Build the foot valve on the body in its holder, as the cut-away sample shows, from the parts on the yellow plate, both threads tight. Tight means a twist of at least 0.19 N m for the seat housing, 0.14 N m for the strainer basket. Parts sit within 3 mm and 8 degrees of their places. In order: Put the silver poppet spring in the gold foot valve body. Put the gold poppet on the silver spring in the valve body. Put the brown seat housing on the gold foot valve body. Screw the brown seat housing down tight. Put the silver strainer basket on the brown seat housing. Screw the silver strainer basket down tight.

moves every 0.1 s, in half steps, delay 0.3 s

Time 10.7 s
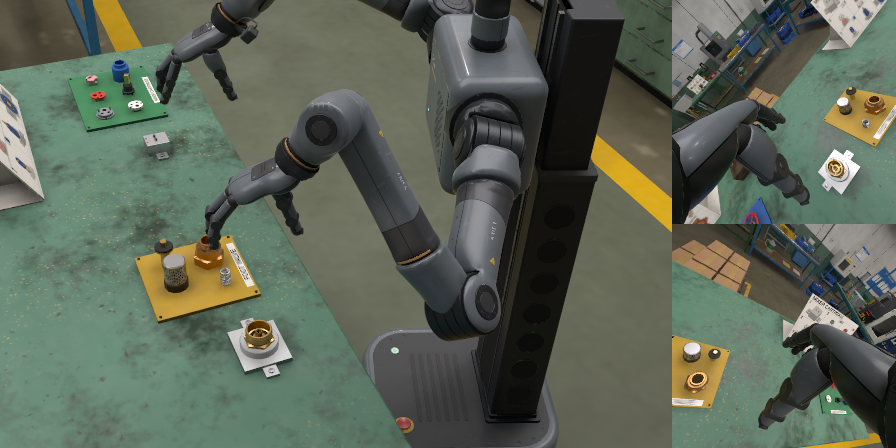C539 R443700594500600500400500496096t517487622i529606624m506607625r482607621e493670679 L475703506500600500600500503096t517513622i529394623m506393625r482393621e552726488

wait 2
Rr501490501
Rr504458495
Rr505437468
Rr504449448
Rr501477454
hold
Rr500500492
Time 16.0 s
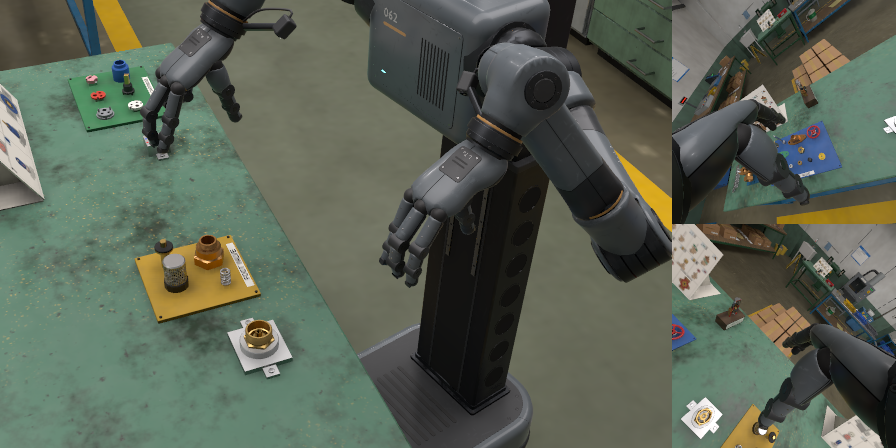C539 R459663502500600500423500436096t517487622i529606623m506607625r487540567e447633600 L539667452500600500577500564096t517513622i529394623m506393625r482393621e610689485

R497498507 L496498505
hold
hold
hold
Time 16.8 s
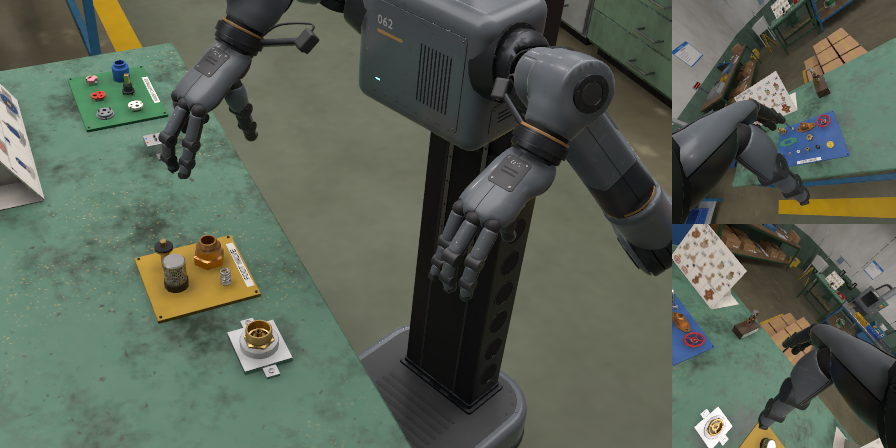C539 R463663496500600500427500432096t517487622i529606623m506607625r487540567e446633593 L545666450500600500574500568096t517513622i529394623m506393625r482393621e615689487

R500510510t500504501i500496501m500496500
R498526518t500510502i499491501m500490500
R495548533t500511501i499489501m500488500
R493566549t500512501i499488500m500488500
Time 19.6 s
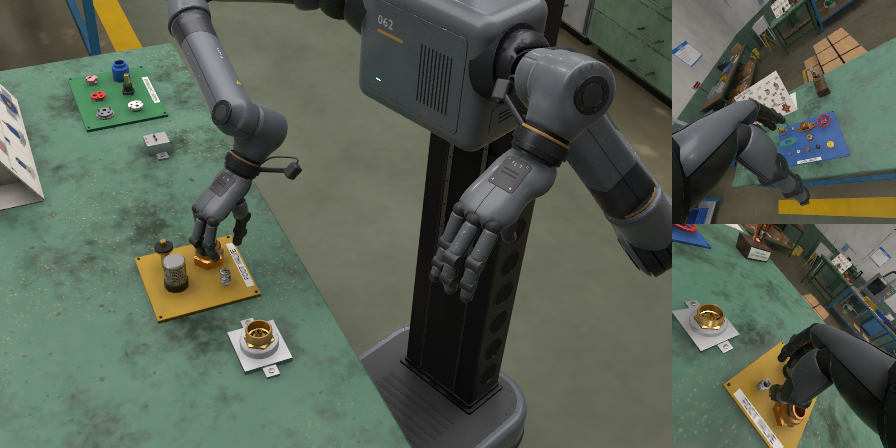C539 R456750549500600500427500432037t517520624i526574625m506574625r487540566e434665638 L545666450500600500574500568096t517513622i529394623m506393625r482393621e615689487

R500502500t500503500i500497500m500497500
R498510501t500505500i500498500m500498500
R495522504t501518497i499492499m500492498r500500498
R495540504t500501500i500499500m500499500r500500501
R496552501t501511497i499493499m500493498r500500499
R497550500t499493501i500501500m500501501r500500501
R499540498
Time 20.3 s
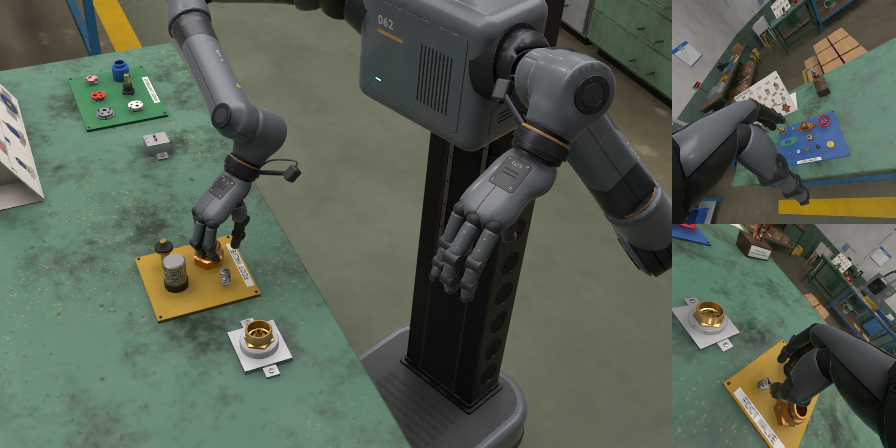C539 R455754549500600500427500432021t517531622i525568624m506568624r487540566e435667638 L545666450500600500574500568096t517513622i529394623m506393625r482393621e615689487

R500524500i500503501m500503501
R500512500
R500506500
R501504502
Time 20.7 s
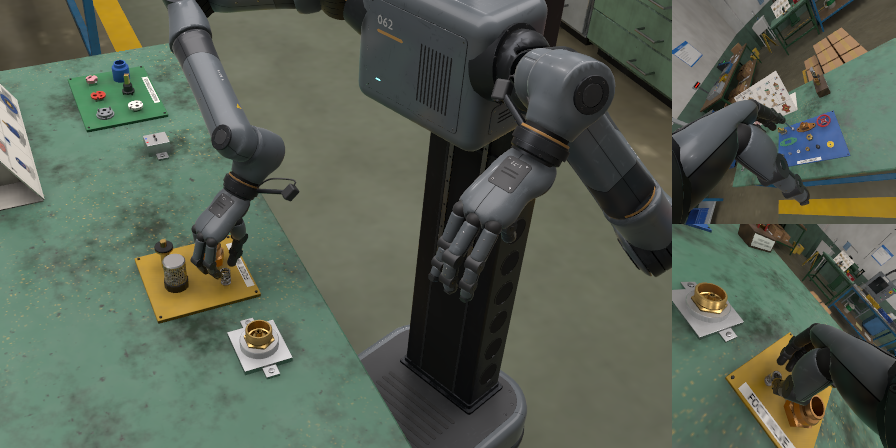C539 R455763549500600500427500432026t517526623i526569624m506569624r487540566e435672636 L545666450500600500574500568096t517513622i529394623m506393625r482393621e615689487

hold
hold
hold
Rt500505500i499494500m500495500
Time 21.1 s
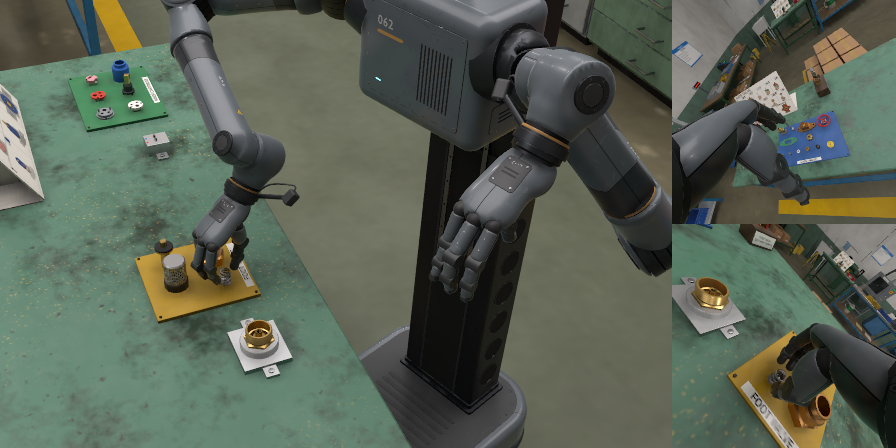C539 R455764549500600500427500432029t516524623i526570625m506569624r487540566e435673636 L545666450500600500574500568096t517513622i529394623m506393625r482393621e615689487

hold
Ri499494499m500495500
Rt500504500i499494499m500495500
Ri499495500m500495500
Rt500503500m500495500
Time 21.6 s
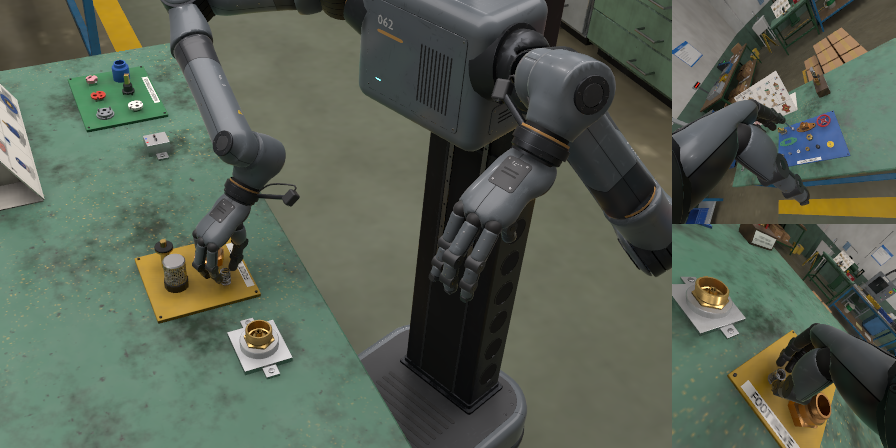C539 R455764549500600500427500432018t516529623i525563624m506564624r487540566e435673636 L545666450500600500574500568096t517513622i529394623m506393625r482393621e615689487

Rt501499500i500501500m500495500
Rm500495500
Rm500497500
Rt500506499i500496499m500500499
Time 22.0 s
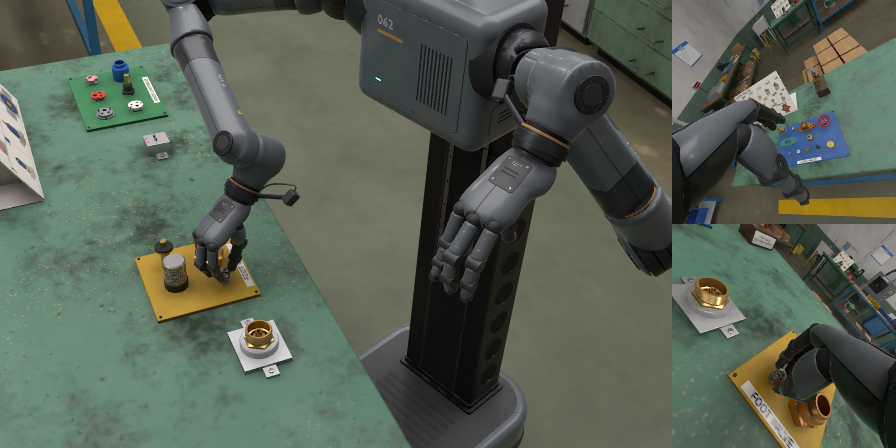C539 R455764549500600500427500432013t516530624i525561625m506559625r487540566e435673636 L545666450500600500574500568096t517513622i529394623m506393625r482393621e615689487

Rt500509498i500495499m500500499r500500497
Rt500507499
Rm500498499r500500497
R500496500t501507499i500495499m500497499r500500497
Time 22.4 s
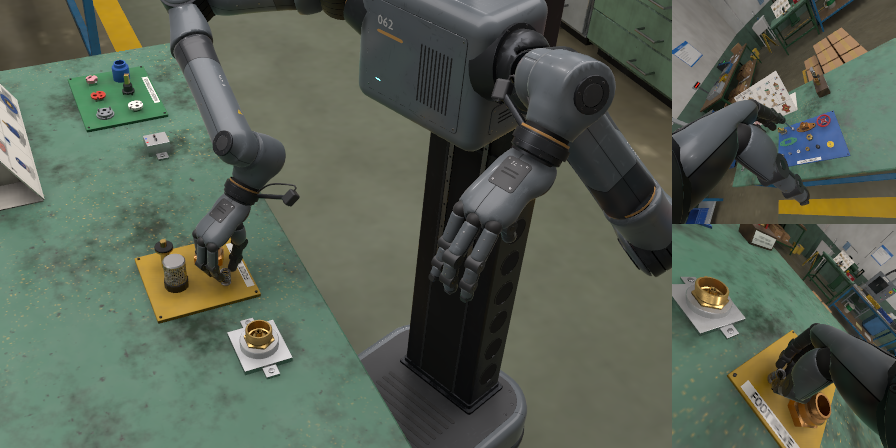C539 R455764549500600500427500432012t517531623i525560624m506558624r487540566e435673636 L545666450500600500574500568096t517513622i529394623m506393625r482393621e615689487

R500486500t501507498r500500497
R500472500t501508498m500497499r500500497
R499454498i500494499r500500497
R500440497
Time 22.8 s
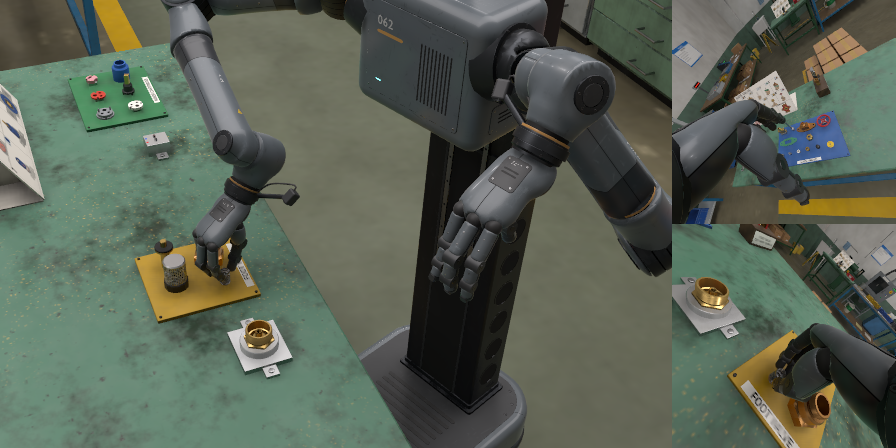C539 R455763549500600500427500432011t516531624i525560625m506558624r487540562e435672636 L545666450500600500574500568096t517513622i529394623m506393625r482393621e615689487

R502430496m500497499r500501498
R505438486i500494498r500501498
R513458473t501509498
R522478455i499493497m500497498r500501499
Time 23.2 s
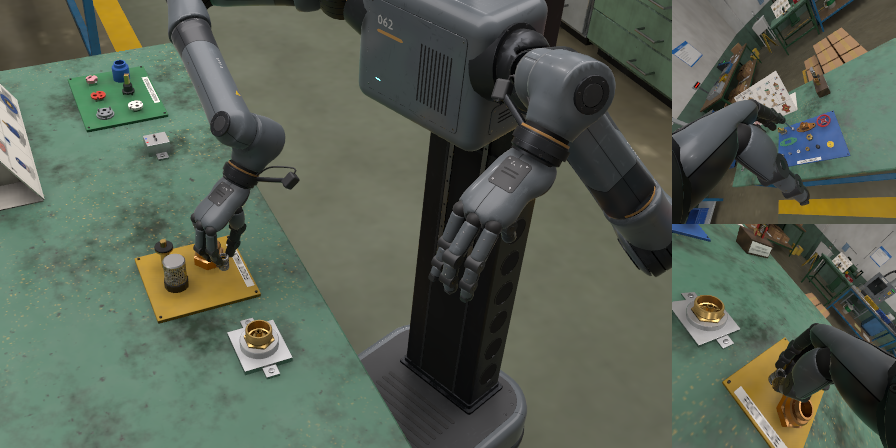C539 R455749548500600499427499432010t517532623i525560625m506557624r487541558e435666638 L545666450500600500574500568096t517513622i529394623m506393625r482393621e615689487

R530494436t501510497
R538506423r500501499
R546510410m500497499
R549508403
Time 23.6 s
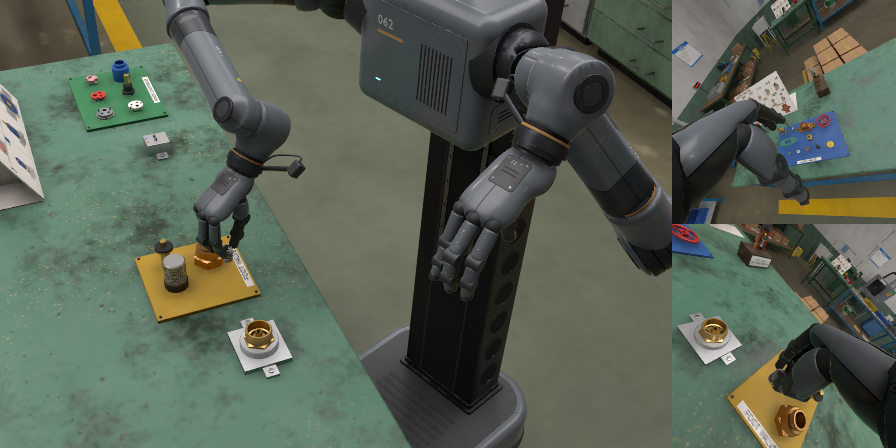C539 R459745540500600500427500432010t516531624i525560625m506557624r487542557e434666629 L545666450500600500574500568096t517513622i529394623m506393625r482393621e615689487

R547508405
R538510419
R528518440
R516520464
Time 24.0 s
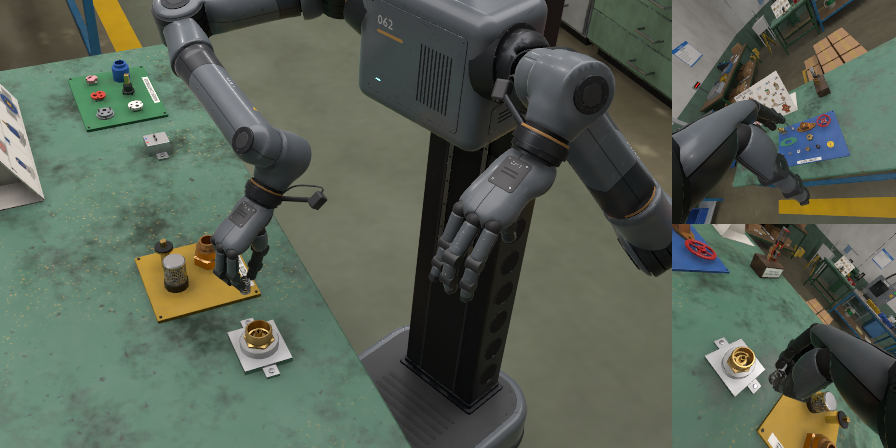C539 R469747520500600500427500432010t516532623i525560625m506557624r486542556e437674607 L545666450500600500573500568096t517513622i529394623m506393625r482393621e615689487

R506518484
R501514494
R500508500
hold
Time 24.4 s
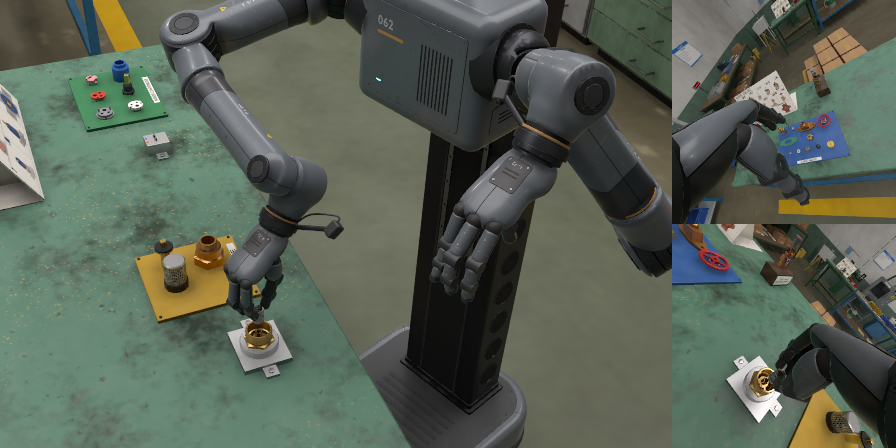C539 R473751510500600500427500432010t516532623i525560625m506557624r486542556e441678598 L545666449500600500573500568096t517513622i529394623m506393625r482393621e615689487

hold
R498504501
R498510501
R498518501
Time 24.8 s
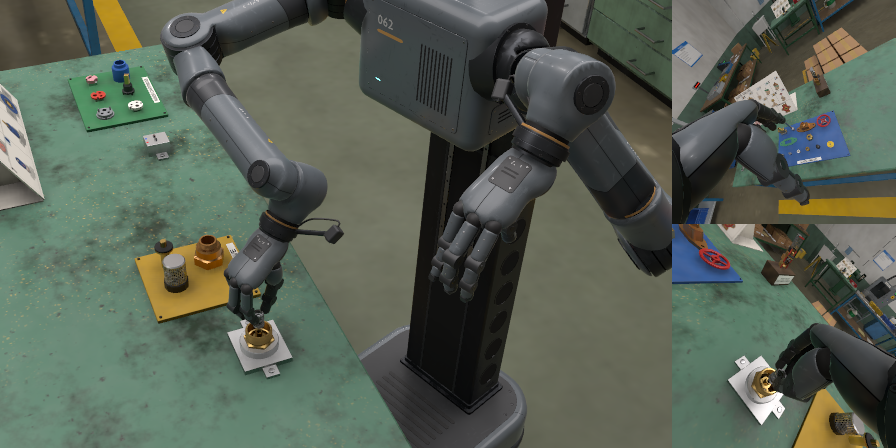C539 R473752510500600500427500432010t516532623i525560625m506557624r486542556e441678598 L545666450500600500574500568096t517513622i529394623m506393625r482393621e615689487

R498522501
R500522500
R500518500
R500512500
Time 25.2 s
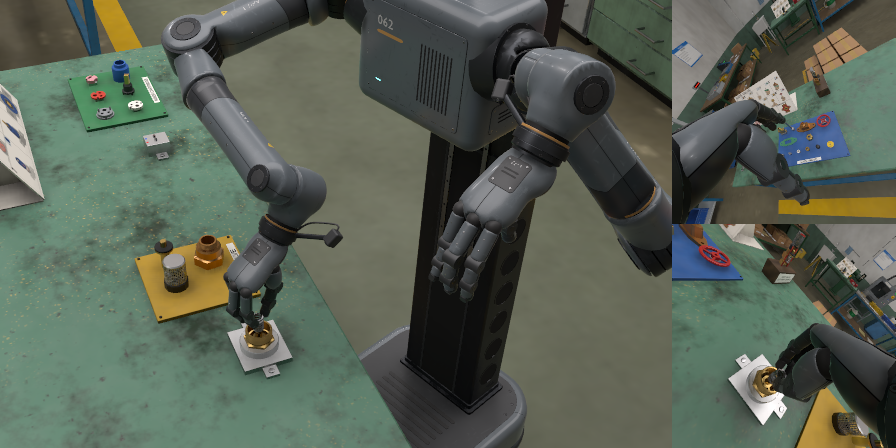C539 R473755511500600500427500432010t516532623i525560625m506557624r486542556e442680598 L545666450500600500574500568096t517513622i529394623m506393625r482393621e615689487

R500508500
hold
hold
hold
